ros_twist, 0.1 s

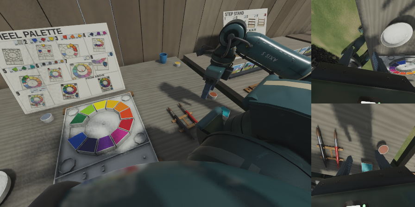R 239 -447 75, -1 2 -100, 19 -98 -2, 66. L 286 326 156, -32 -20 -93, 73 -68 -10, 58. Base. Head -39 46. Camera 92 -51 377, 54 -44 -72, -63 -78 0

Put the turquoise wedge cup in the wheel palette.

right_twist: {linear: {x: -0.149, y: -0.031, z: -0.030}, angular: {x: -0.03, y: -0.01, z: -0.55}}
right_gripper: {position: 0.066}
left_twist: {linear: {x: 0.000, y: 0.000, z: 0.000}, angular: {x: 0.00, y: 0.00, z: 0.00}}
left_gripper: {position: 0.058}
cmd_vel: {linear: {x: 0.000, y: 0.000}, angular: {z: 0.00}}
head: {pan: 0.00, tilt: 0.00}
